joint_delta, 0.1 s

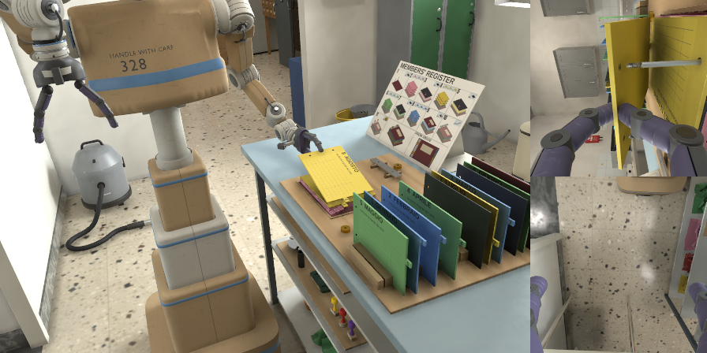R joints 126 7 -126 61 -84 46 44, 470 -217 393, 0 0 -100, 0 100 0, 126, tips 0 -74 146, 0 74 147. L joints -42 6 20 91 -7 40 12, 265 428 102, 100 10 1, 0 1 -100, 0, tips 0 6 144, 0 -7 147. Torso joints 652. Base. Camera 1411 -104 679, -85 26 -46, 34 94 -10

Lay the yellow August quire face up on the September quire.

L499505499499499500498500t500476486i500543464 B500500500
